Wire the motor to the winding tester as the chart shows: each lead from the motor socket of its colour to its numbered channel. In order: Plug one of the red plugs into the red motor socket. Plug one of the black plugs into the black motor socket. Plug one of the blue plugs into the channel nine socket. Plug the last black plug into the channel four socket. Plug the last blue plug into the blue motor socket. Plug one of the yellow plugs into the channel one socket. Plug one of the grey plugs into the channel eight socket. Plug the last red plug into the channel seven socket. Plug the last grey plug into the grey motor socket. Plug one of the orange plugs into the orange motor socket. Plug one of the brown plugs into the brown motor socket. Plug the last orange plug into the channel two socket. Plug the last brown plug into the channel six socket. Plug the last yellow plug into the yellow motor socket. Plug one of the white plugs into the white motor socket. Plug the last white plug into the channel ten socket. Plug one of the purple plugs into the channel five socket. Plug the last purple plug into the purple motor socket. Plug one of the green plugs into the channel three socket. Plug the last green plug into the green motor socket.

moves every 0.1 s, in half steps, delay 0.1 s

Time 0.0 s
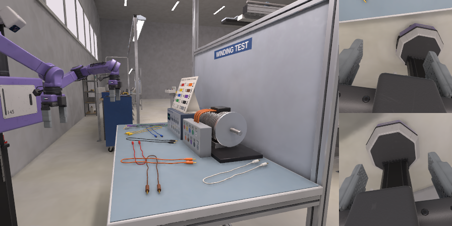C508 R375542454500600500495500400094e338451388 L411524559500600500495500400094e337475598

hold
R500494500 L500494500
R500482500e500482500 L500480500e500482500
R500462500e500464500 L500462500e500464500
R500444500e498448499 L500444500e500446500
R498436499e496442500 L498436499e499440497
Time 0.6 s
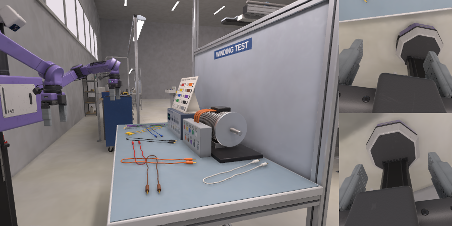C508 R375539454500600500495500400094e338448388 L412521559500600500495500400094e337473597

R498438499e496444500 L498438499e499442497
R500444500e498446499 L500444500e500446500
R500458500e506450501 L500458500e501452503
R500474500e508464502 L500474500e501466503
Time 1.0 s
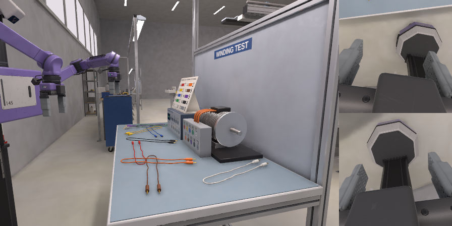C508 R375529454500600500495500400094e337439388 L411511559500600500495500400094e337463597

L500490500
hold
hold
hold
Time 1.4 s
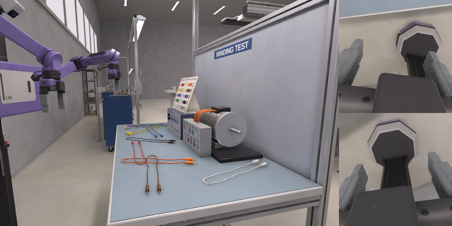C508 R375526454500600500495500400094e338434388 L411508559500600500495500400094e337459598

hold
B507500499
B518500496
B532500494
B543500491
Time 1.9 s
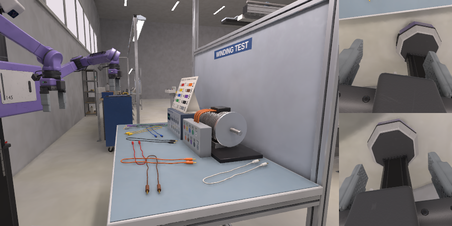C508 R377525454501600500494500400094e341434387 L413507558501600500494500400094e341459597

B553499489
B561499487
B565499488
B566499489
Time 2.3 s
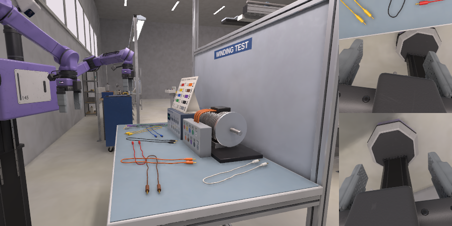C508 R398526449500600500491500400094e359434384 L438508553500600500491500400094e365459594

B564499488
R500500500 B560499489
B553500490
B543500492
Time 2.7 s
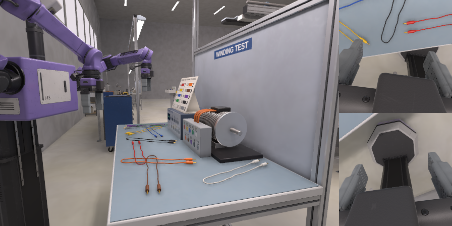C508 R424526444500600500488500401094e383434380 L468508546500600500488500401094e396459589

B531500494
B517500495
hold
hold
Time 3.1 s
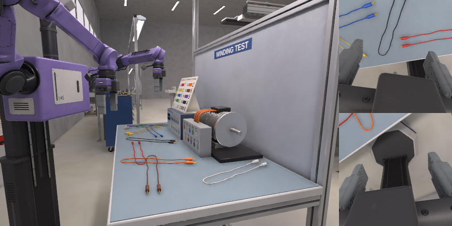C508 R438526440500600500486500401094e395434378 L484508541500600500486500401094e412459586

hold
hold
hold
L500512496499490497460
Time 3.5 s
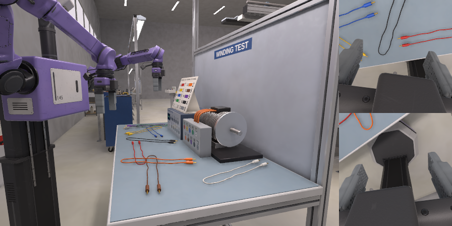C508 R437526440500600500486500401094e395434378 L482508541500600500486500401094e412459586

L492524490499478495460
L485534486499464490460
L484542484500458488467
L485546482500454488500
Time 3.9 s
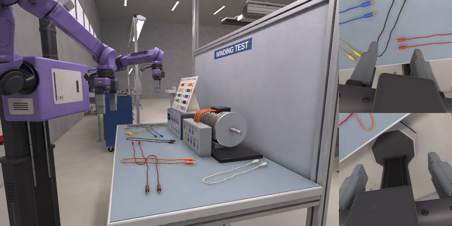C508 R437526440500600500486500401094e395434378 L482511540503600500496500400045e411460588

L485550482502454489500
L484550481502454489500e496508507
L483548482503454488500e498506503
L483548482503454488500e500502500
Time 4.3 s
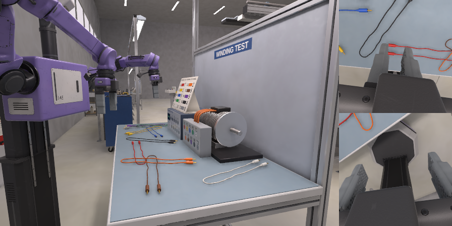C508 R437526440500600500486500401094e395434378 L479519537509600503522500403022e409461589

L484546484504452489500e503492495
L484548484506452490500
L483548482506454490500
L481548484506454490500
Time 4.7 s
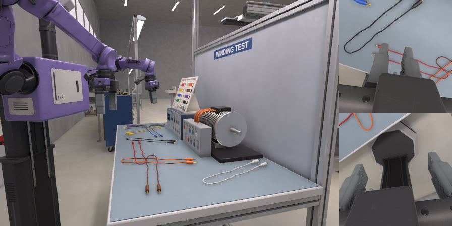C508 R437526440500600500486500401094e395434378 L477527534514599508548500412022e410460588

L481548484506454490500
L480548486508454491500e526472464
L480548486508454491500e530470457
L479548485510454492500e534470451
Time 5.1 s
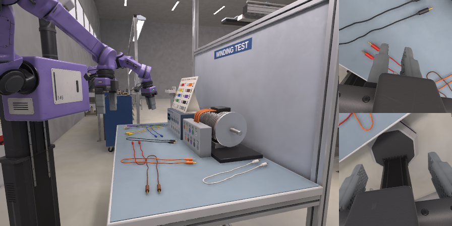C508 R437526440500600500486500401094e395434378 L474535532517597517570500428022e413455583

L479546485510452492500e538470444
L479546485509452493500
L479548485510454495500
L479548485510454495500
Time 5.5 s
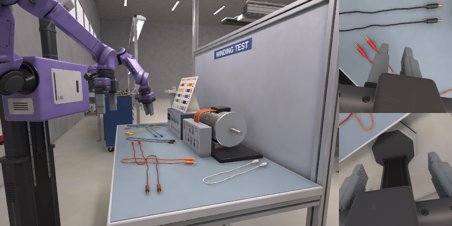C508 R437526440500600500486500401094e395434378 L470543529515595527587500450022e420450574

L479548485512454496500e543466402
L477546484512452496500e537464387
L477548484511454497500e529456359
L475546483511454497500e519460336
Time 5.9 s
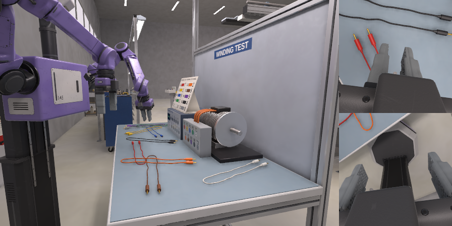C508 R437526440500600500486500401094e395434378 L467552527509593536597501475022e427445559

L477548484511454497500e512472325
L476550486513452498500e510492331
L478552487512454500500e511514350
L477558491511456502500e515532374
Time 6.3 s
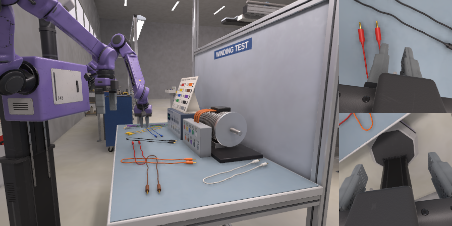C508 R437526440500600500486500401094e395434378 L463560524499590544600500502022e430440531

L477562496509460501500e515542397
L479558504506470501500e514542422
L484550511504482500500e511536443
L491532511e506522466
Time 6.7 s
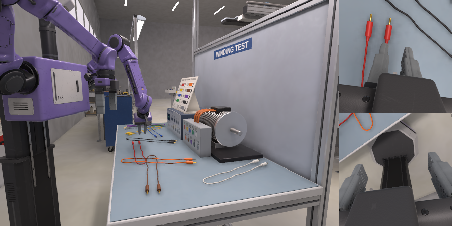C508 R437526440500600500486500401094e395434378 L459570523487587547597500526022e433446512

L495516509
hold
hold
hold
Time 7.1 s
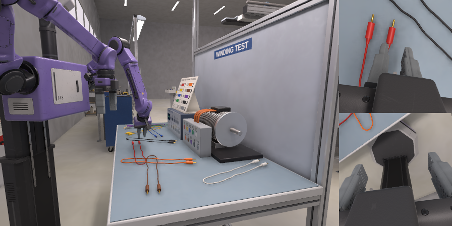C508 R437526440500600500486500401094e395434378 L458574525485587548596500529022e434449508

hold
L492518509500504500500
L482534517500506500500
L476550528500508500500
L478554529498508499500
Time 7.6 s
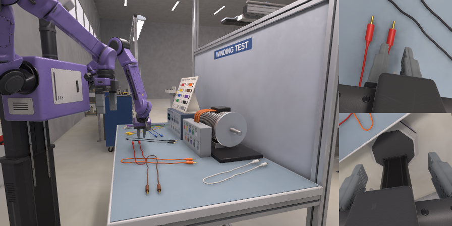C508 R437526440500600500486500401094e395434378 L457576526486587548596500528022e435450507

L486548527
L492538521
L495522513
L497510505500500500500
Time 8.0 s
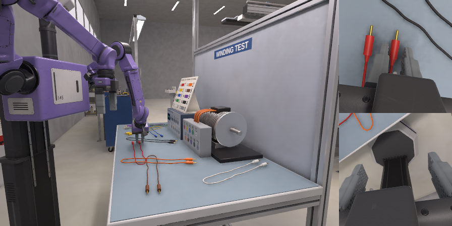C508 R437526440500600500486500401094e395434378 L454584530488587548597500524022e437456505

L499502502
hold
hold
L500500500500500500478
hold
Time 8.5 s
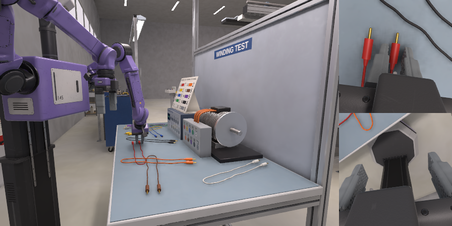C508 R437526440500600500486500401094e395434378 L453586531488587548597500524022e438457504

hold
hold
L505486496500504500500
L513460487500508500500e484468511
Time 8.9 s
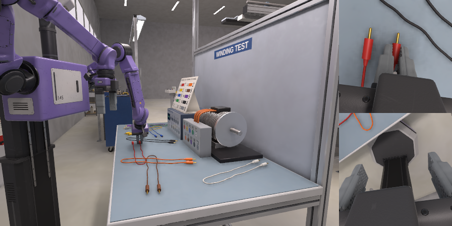C508 R437526440500600500486500401094e395434378 L453586531488587548597500524011e438457504

L526444480500518500500e477456512
L539446482500530500500e476460509
L547458488502540501500e480472502
L552472494502546501500e485482498
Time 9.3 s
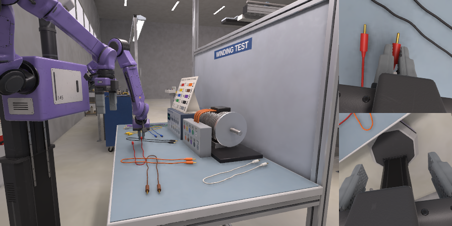C508 R437526440500600500486500401094e395434378 L458578528494587549599500513011e435451506

L556478496500548500500e488486497
L556480496500548500500e489488498
L554480495500548500500e490488501
L553480497501548498500e492488502
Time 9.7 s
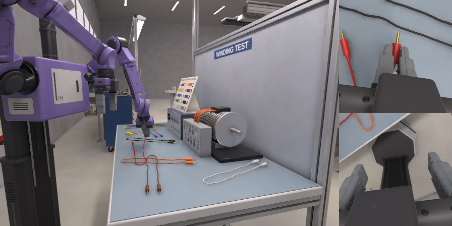C508 R437526440500600500486500401094e395434378 L467574528507587549599501485011e432448506

L553482497499548497500
L553482497498548499500
L552482494500548500500
L552482494500548500500
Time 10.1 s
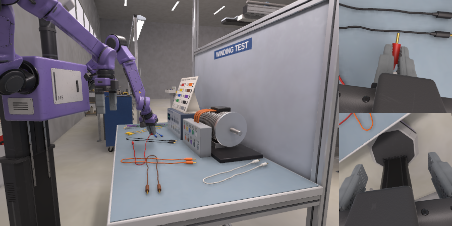C508 R437526440500600500486500401094e395434378 L476571527520587545591500459011e431446506

L554480492500548500500
L552480494500548500500e497490517
L552480494500548500500e498490520
L551482493500548500500e499490521
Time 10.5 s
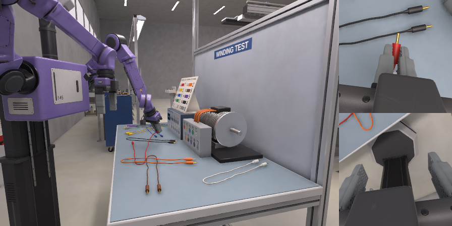C508 R437526440500600500486500401094e395434378 L485568526532587538576501435011e430445508

L551482493498546499500e499492521
L551480493498546499500e501492522
L552480494499548497500e502494527
L554480492501548498500e505494534
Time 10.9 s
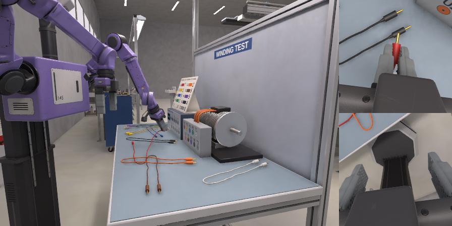C508 R437526440500600500486500401094e395434378 L493565525541587528556500417011e431443512

L560482494500546500500e512498547
L567482498500544500500e519504565
L569486502500534500500
L561490507498522499500
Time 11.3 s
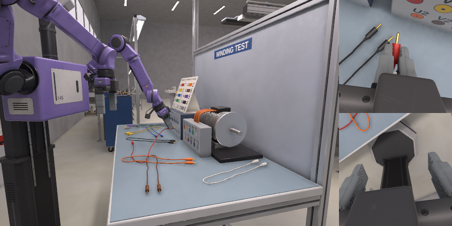C508 R437526440500600500486500401094e395434378 L503562524547587516532500405011e432443519

L547494507
L527496505
L511498502500502500500
hold
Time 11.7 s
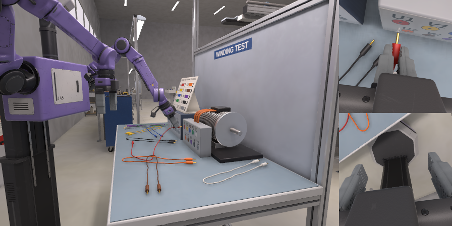C508 R437526440500600500486500401094e395434378 L511561525548587512526500403011e436445529

hold
hold
hold
L506500501
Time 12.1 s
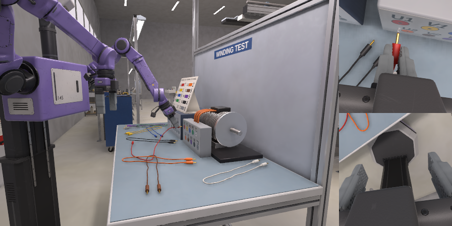C508 R437526440500600500486500401094e395434378 L511561525548587512525500403011e436446530

L512500503501500503500
L519500504
L522500506
L524500507
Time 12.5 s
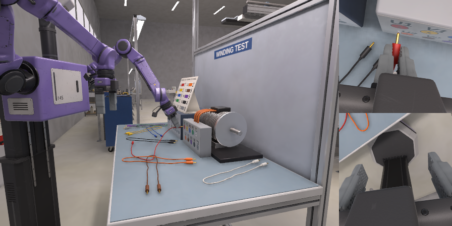C508 R437526440500600500486500401094e395434378 L513561526547587513525501403011e437447533

L525500506
L525498506
L530496509
L533496511
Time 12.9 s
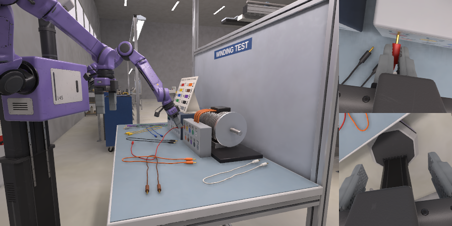C508 R437526440500600500486500401094e395434378 L516561526545588512525501403011e438450537

L530496509500500496500
L525494508
hold
hold
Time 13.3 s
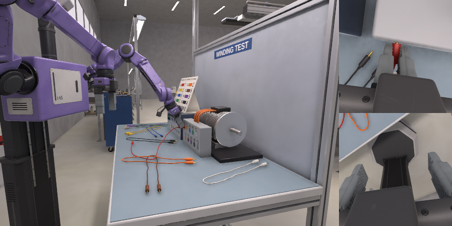C508 R437526440500600500486500401094e395434378 L518561527545588512525500403011e440452540

hold
hold
L505496503
L496496500
L494496499
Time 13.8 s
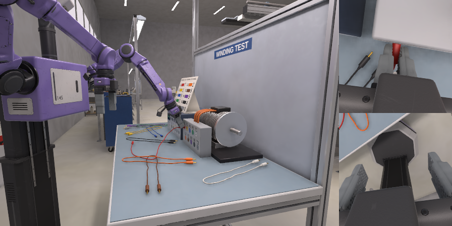C508 R437526440500600500486500401094e395434378 L518561527545588512525500403011e440452540

hold
hold
hold
L496494500500500500511
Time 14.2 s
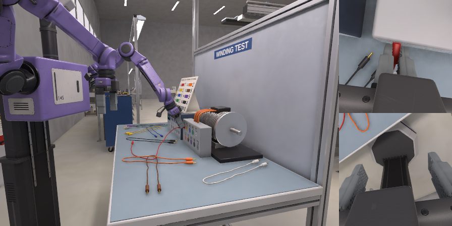C508 R438526440500600500486500401094e395434378 L518561527547587512525500403011e439450537

hold
hold
hold
L498498499
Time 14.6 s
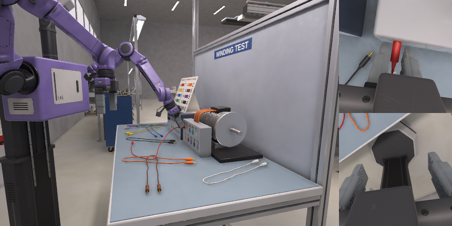C508 R437526440500600500486500401094e395434378 L518561527547587512525500403022e439450537

L486476496499500502500e485482514
L468454495500502504500e470466531
L449450500497510512500e461466565
L435466508496518519500e462480591
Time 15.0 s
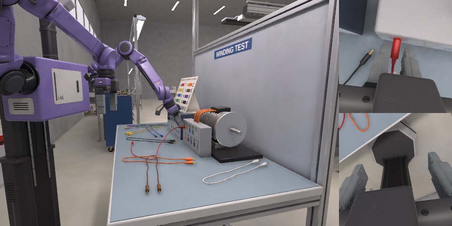C508 R438526440500600500486500401094e395434378 L516558527546588512525500403022e437448539

L422484516496530519500e456488600
L416496524497540512500e450488596
L408502529500546507500e442488589
L406506528501546503500e440492585
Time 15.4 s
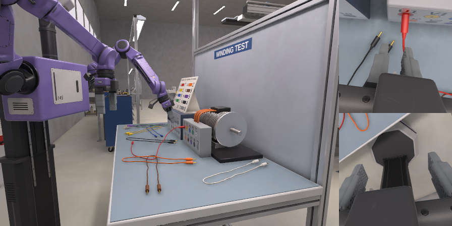C508 R437526440500600500486500401094e395434377 L504553529540592504511500401022e429444553

L414514523501544503500e447502576
L429524521499540502500e461510565
L458534512499528502500e486516538
L485538505500518500500e509518517
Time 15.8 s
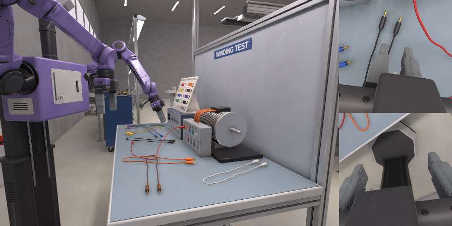C508 R437526440500600500486500401094e395435377 L490555533538592495485500401022e420443566

L500530500e516516500
hold
hold
hold
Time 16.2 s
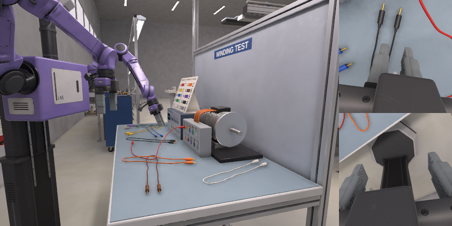C508 R437526440500600500486500401094e395434378 L488560534538592492477500403022e421446568

hold
hold
L515524498498502496500
L528552491498504492500e543534491
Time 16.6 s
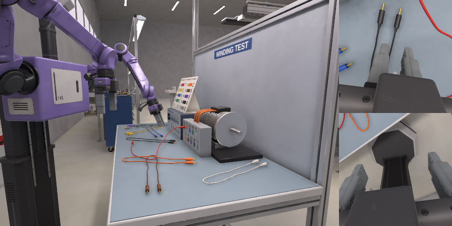C508 R437526440500600500486500401094e395434378 L488560534538592492477500403022e421446568

L542580488496506488500e557572511
L549592485495508485500
L551594489495508485500
L549588492495506485500
